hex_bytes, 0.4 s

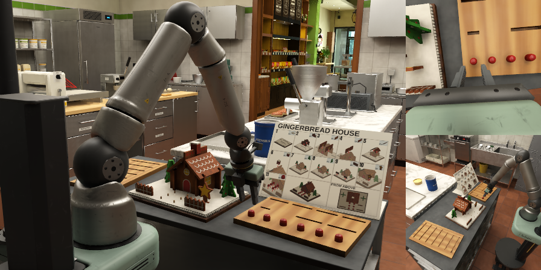R 147 442 1168, 20 94 28, 80 0 -59, 36. Base. Camera 525, 0 20 98, 100 -1 0

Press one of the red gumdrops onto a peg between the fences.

8027F99FA800800800AD2800800800
